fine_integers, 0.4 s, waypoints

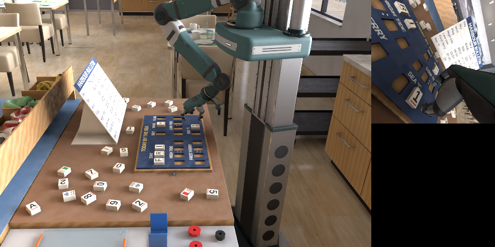R 205 -139 864, -10 -36 -93, 96 -28 0, 33, tips 15 14 124, 15 80 125, 6 43 72. Base. Camera 635 1239 1540, -25 -86 -44, -96 27 2
20525,-13933,86393,22974,17289,-4400,3283,1468,1372,12425,1533,7964,12536,644,4347,7235,0,0,0

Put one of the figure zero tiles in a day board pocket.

28642,-25441,89058,25314,15338,-3659,3341,1473,1300,12424,1576,7996,12532,644,4355,7366,-6,0,1
